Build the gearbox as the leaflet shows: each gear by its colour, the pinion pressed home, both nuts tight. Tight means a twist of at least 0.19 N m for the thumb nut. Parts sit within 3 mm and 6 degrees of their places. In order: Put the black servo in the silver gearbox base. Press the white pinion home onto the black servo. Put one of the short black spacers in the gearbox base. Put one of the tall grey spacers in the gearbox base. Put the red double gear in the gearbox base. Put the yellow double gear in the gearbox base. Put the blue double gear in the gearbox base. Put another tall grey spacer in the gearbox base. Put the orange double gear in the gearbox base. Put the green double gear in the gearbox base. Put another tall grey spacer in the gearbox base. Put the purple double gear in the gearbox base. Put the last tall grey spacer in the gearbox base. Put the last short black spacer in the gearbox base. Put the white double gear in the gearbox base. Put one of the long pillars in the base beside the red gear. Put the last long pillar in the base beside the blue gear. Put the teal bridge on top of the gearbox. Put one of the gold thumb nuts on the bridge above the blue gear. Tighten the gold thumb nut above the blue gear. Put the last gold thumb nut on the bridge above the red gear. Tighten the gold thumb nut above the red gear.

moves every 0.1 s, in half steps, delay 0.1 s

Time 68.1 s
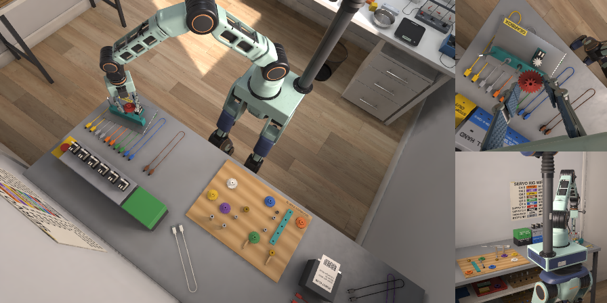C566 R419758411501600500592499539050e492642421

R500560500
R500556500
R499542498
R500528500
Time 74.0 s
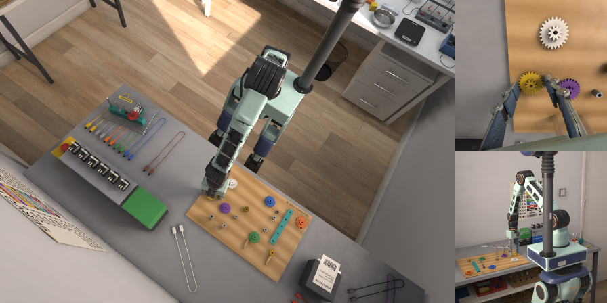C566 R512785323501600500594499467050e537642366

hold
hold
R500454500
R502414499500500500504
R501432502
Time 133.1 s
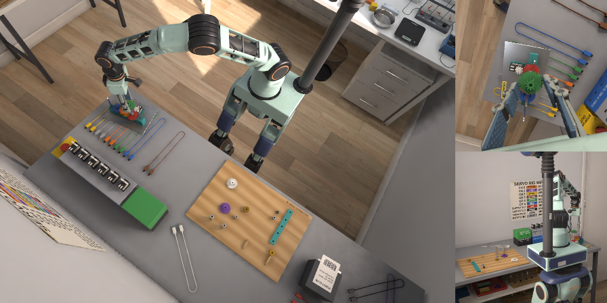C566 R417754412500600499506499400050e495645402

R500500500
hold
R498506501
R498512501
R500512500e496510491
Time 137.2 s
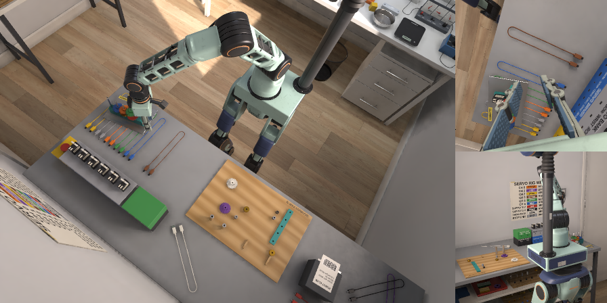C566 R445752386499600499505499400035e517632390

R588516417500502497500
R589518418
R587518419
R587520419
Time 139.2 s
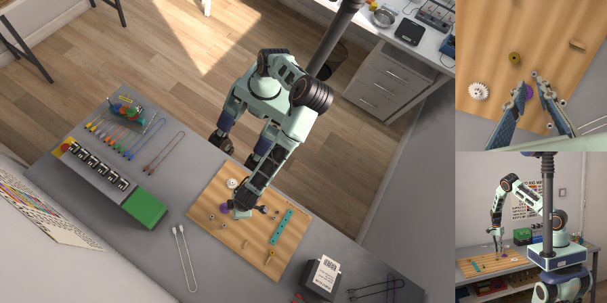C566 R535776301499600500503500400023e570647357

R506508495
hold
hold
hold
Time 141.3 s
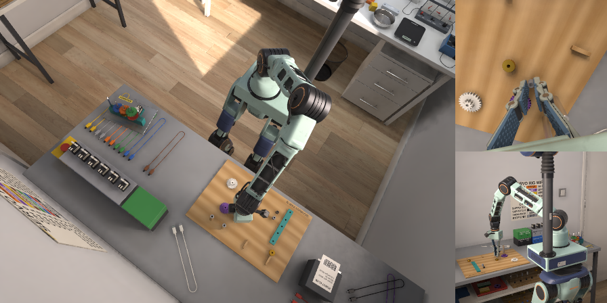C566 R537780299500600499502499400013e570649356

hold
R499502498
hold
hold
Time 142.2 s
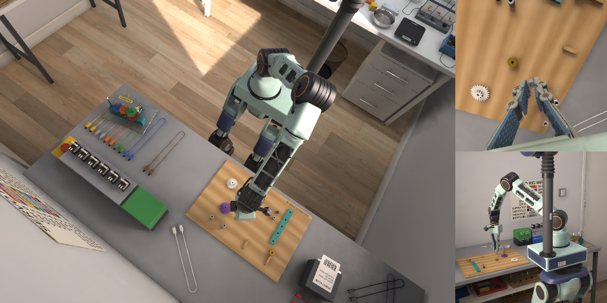C566 R537771300500600499502499400013e571645359

R460468534
R438468555502498499500
R423472571e464464529
R413476578e461466528
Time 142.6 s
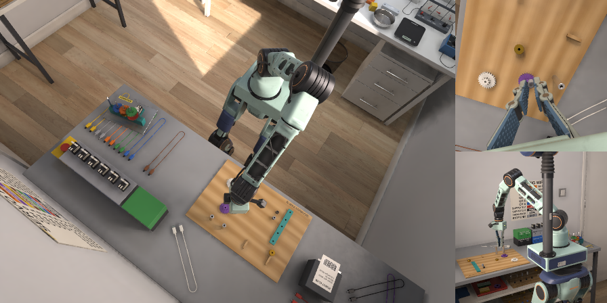C566 R529765307500600499502499400013e566639364

R408480581e455470530
R408484581e452476530
R410486580e453480527
R409486579e452484525
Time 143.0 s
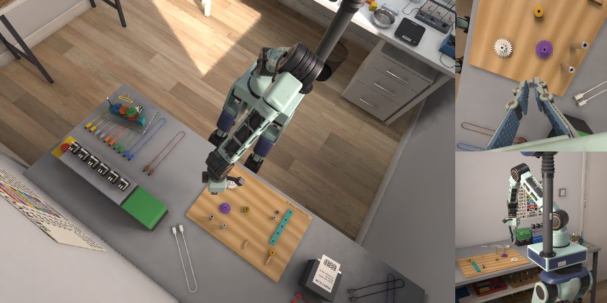C566 R509760324500600499503499400013e556632370

R409488579e450488524
R408490581e449492522
R408492581e448494523
R410494580e446500522
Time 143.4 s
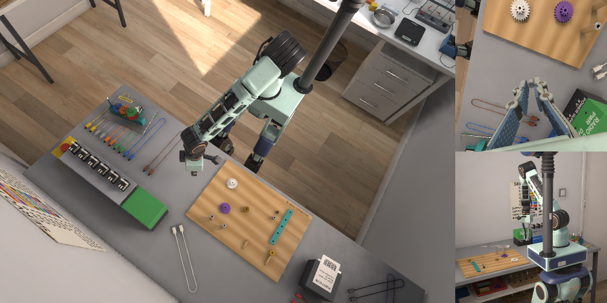C566 R489757342500600499503499400013e545629376

R405492581501498502500e446502522
R405490581e445506520
R405492581e444510521
R409492579e442512522
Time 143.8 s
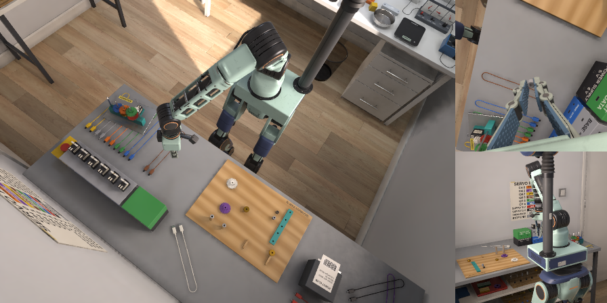C566 R468756360500600499504499400013e532629381

R409492579e442516522
R407492580e440520523
R407494580e437524526
R407494580e437528529
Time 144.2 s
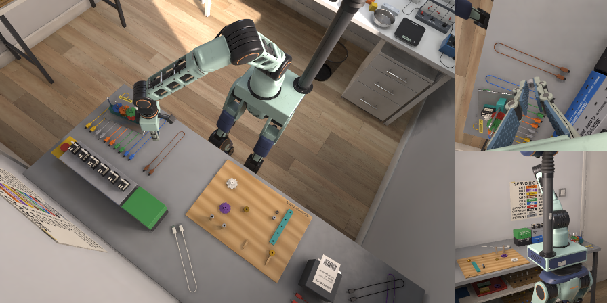C566 R448754378500600500504500400013e519633386

R407494580e436532531
R407494580498498501500e436536534
R407494580e437540539
R409494579
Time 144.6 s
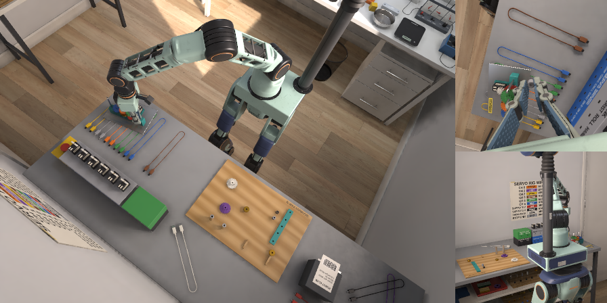C566 R427752395501600499504499400013e504641393

R418496571501500502500
R428500564
R440502553
R453504541
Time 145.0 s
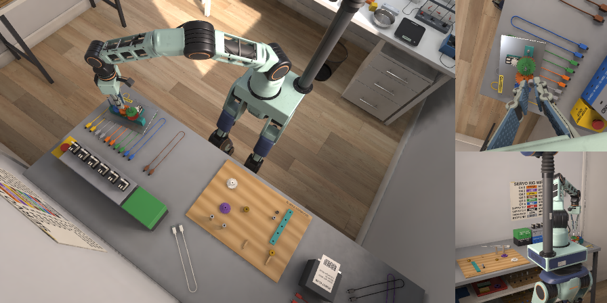C566 R409752411501600500505499400013e490652403

R470504527
R485506516
hold
R498502501
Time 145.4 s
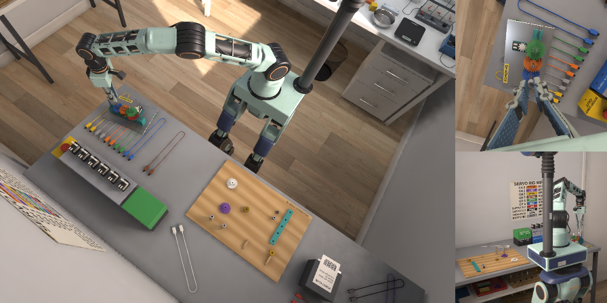C566 R402752418500600499505499400013e485658408

hold
hold
R502504499
R502510499
R502512499
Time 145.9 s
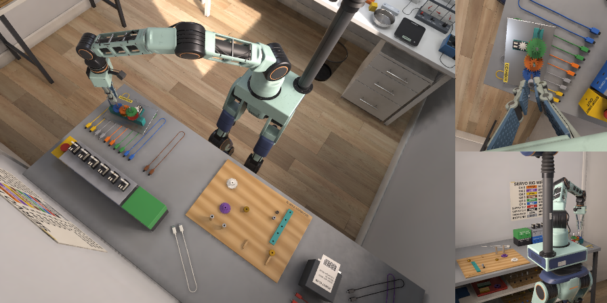C566 R402753418500600500505500400013e485658408

R500510500
R500508500
R500506500
R500506500
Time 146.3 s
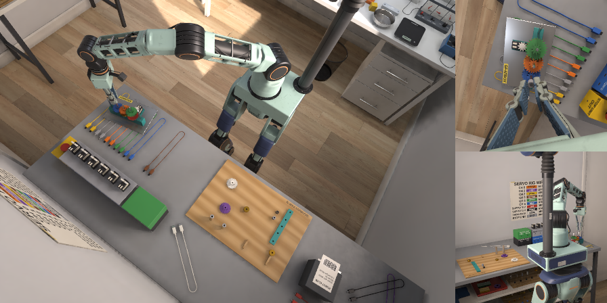C566 R402755418500600499505499400013e485658408

R500502500
hold
hold
R500510500
R500524500
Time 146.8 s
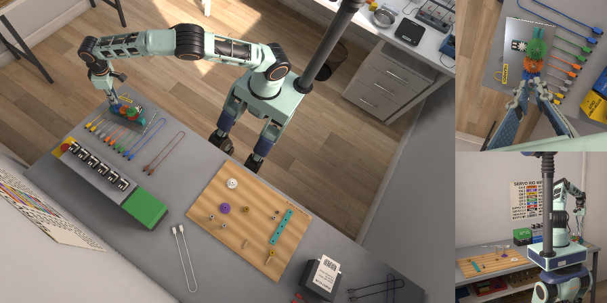C566 R402756418500600499505499400013e485659408

R498536501
R498538501
R498530501
R501518502498500501514
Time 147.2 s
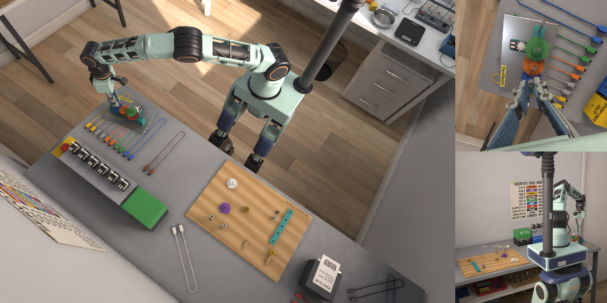C566 R402763418500600499505499400013e483662408

R501508502498500501505
R500502500
hold
hold
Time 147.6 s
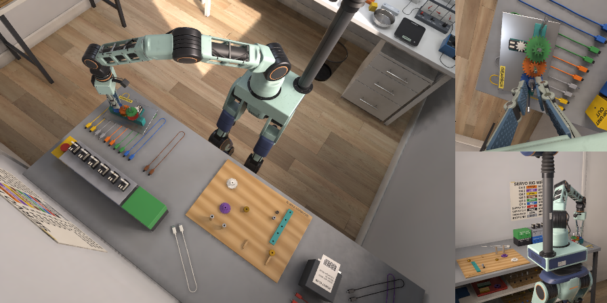C566 R402765418500600499505499400018e483663408

hold
R500486500
R502468499
R506440495
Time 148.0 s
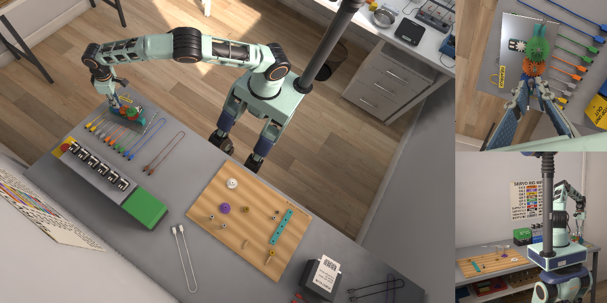C566 R402763418500600499505499400018e483662408

R518424487
R547444459502498499500e547442466
R577480429502498499500e561440444
R591500414e569440442
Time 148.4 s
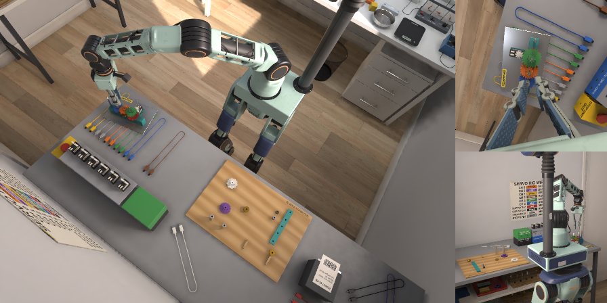C566 R409751412500600499506499400018e489652405

R593506420500498500540e566448452
R593510420499498498540
R590510420500498497540
R591510417500498497535
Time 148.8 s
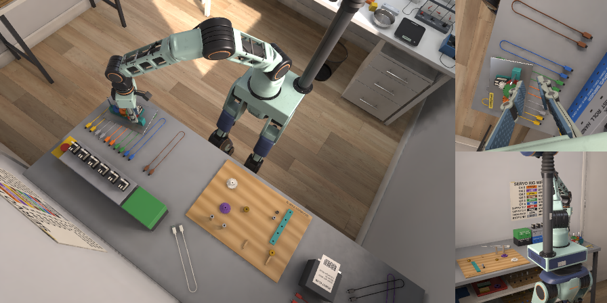C566 R429753394499600499507499400033e505640394

R591510417
R592510419502498499500
R593510420
R591512421499498498500
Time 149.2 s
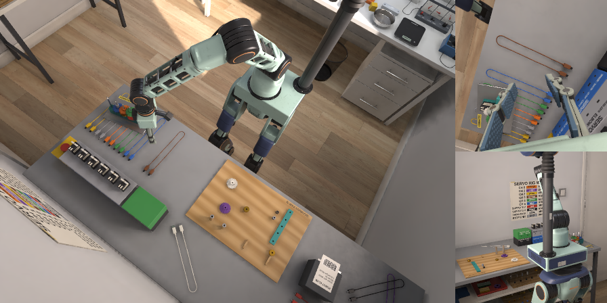C566 R450755376499600500508500400062e518633387

R589514421499498498500
R590514420e557494469
R592516419499498498500
R590516420
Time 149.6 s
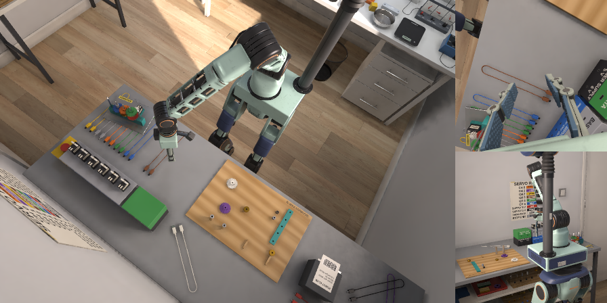C566 R470758358499600499509500400062e531630381

R589516421500498500500
R587516419500498500500
R590518420
R589520421499498498500
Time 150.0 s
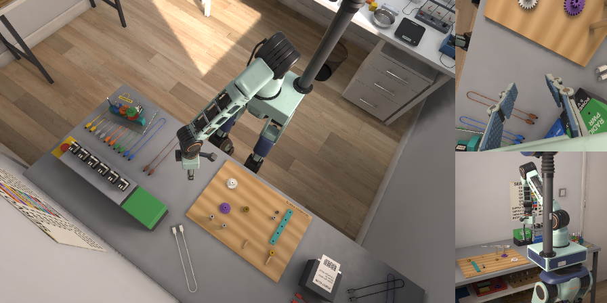C566 R490761340499600499510500401062e543631375

R590522420
R587526422500498500500
R587530422e549530462
R579530428499498498500e544532466
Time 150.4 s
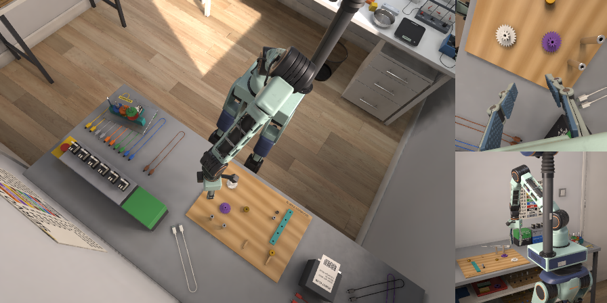C566 R509767323499600500512500401062e553635368

R568530441
R552532455
R538534467
R521528482
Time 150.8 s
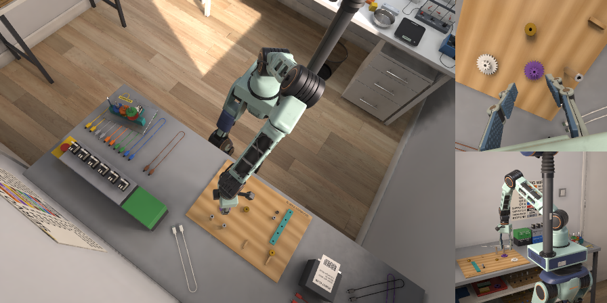C566 R523774311500600500512500401062e562642361

R510518493
R503510498
hold
R500500500500498500500
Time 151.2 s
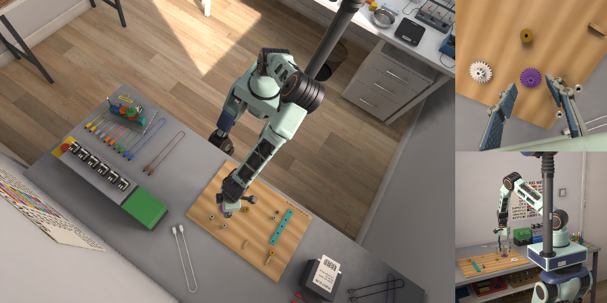C566 R525778309500600499513500401062e563645358

hold
R500502500
R498514501
R498526501
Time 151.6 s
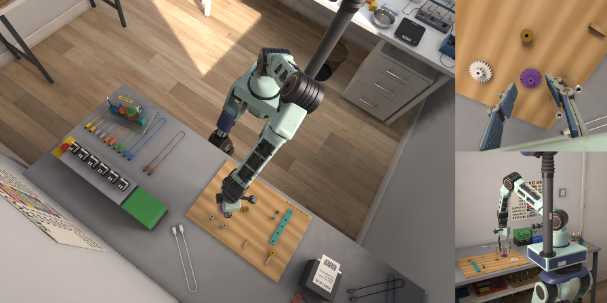C566 R525778309500600499513500401062e563645358

R500530500
R500526500
R498518501
hold
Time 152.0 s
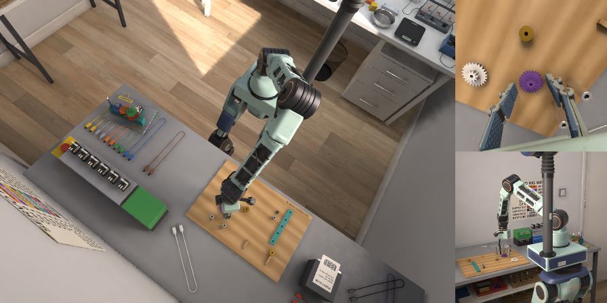C566 R525784309500600500513500401062e561649356

R500502500
R500502500500500500481
hold
hold
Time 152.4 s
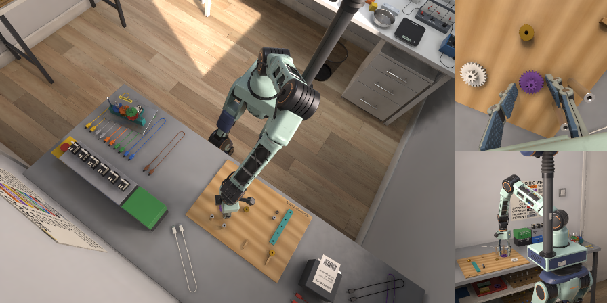C566 R525785309500600500513500401057e561649355

hold
hold
hold
R502452499
R502414499500500500504
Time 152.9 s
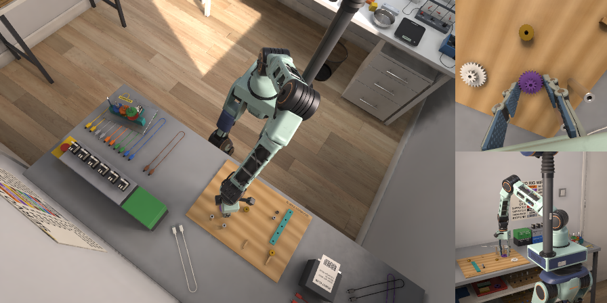C566 R525785309500600500513500401050e561649355

R502434503500500500500
R500480503
hold
hold
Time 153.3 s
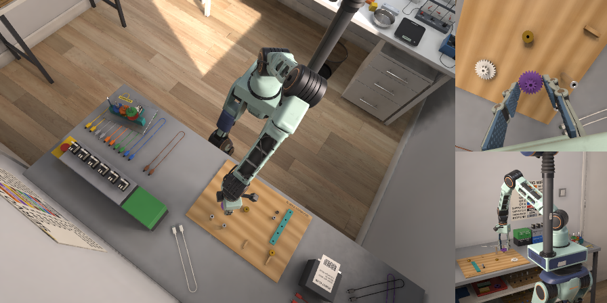C566 R525773309500600499513499401050e563642361

hold
hold
R495488506
R485474516
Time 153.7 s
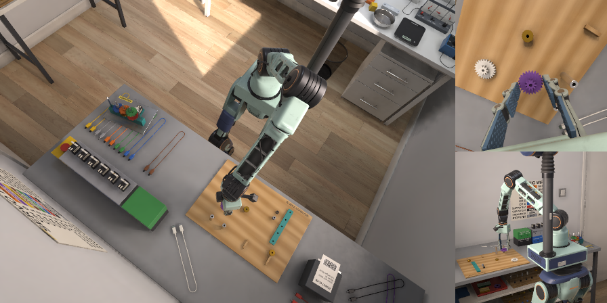C566 R525773309500600499513499401050e563642361

R460464537
R435462557
R417466573500502500500
R411472582e459472532
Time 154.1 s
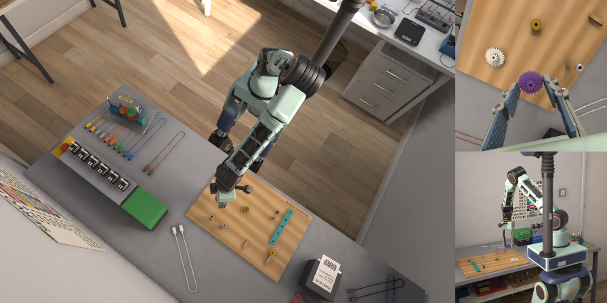C566 R517766317500600499513499401050e559636366

R409476583502502499500
R409478583
R408480584501502502500
R408482584501502502500
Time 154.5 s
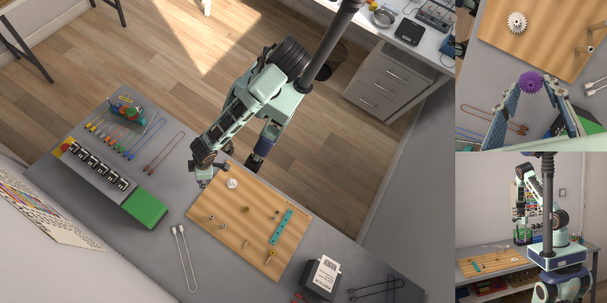C566 R497760335500600499512499401050e548630374

R406484585
R408486584500502500500
R408488584
R408488584501502502500
